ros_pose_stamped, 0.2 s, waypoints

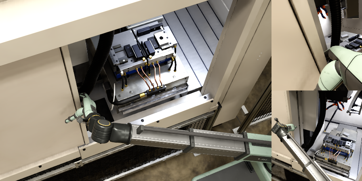R 863 -468 248, 62 -46 -64, -60 -80 -1, 96, tips 15 -12 123, 25 102 125, 6 106 125, -10 40 66. Camera 921 279 1757, -19 -43 -88, -93 38 2
pose: {position: {x: 0.8628, y: -0.4676, z: 0.2478}, orientation: {x: 0.857, y: -0.288, z: 0.406, w: 0.131}}
gripper: {position: 0.0960}
thumb: {thumb_x: 0.0150, thumb_y: -0.0122, thumb_z: 0.1230}
index: {index_x: 0.0249, index_y: 0.1021, index_z: 0.1254}
middle: {middle_x: 0.0061, middle_y: 0.1062, middle_z: 0.1254}
ring: {ring_x: -0.0101, ring_y: 0.0397, ring_z: 0.0664}

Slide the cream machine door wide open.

pose: {position: {x: 0.8944, y: -0.4665, z: 0.2469}, orientation: {x: 0.864, y: -0.273, z: 0.404, w: 0.126}}
gripper: {position: 0.0868}
thumb: {thumb_x: 0.0149, thumb_y: -0.0120, thumb_z: 0.1231}
index: {index_x: 0.0279, index_y: 0.0942, index_z: 0.1273}
middle: {middle_x: 0.0059, middle_y: 0.1063, middle_z: 0.1253}
ring: {ring_x: -0.0101, ring_y: 0.0397, ring_z: 0.0663}
